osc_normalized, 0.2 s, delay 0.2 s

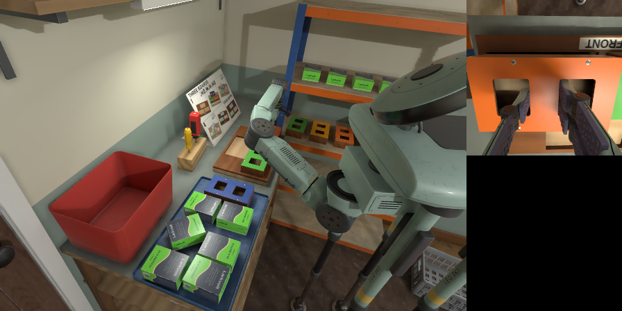R 372 -585 95, 6 1 -100, 33 94 3, 35. Base. Camera 588 548 788, -3 -80 -60, -100 -1 6

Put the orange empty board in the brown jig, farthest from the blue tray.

[-0.013, -0.004, -0.016, 0.000, 0.001, 0.013, 1.00, 0.000, 0.000, 0.000]
